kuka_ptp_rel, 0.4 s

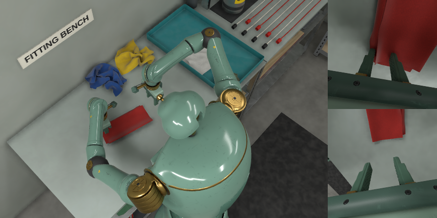R joints 112 41 -108 119 118 -90 24, 462 -155 923, 1 2 -100, 98 -18 1, 46. L joints 65 8 -59 66 88 -118 -21, 584 70 777, -4 1 -100, -96 28 4, 31. Torso joints 283. Base. Camera -143 450 2330, 33 -37 -87, -74 -67 1

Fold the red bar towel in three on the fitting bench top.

L: PTP_REL {A1 0.72, A2 -1.10, A3 0.15, A4 -2.19, A5 -1.10, A6 1.05, A7 -1.60}
L: GRIP(30.2)
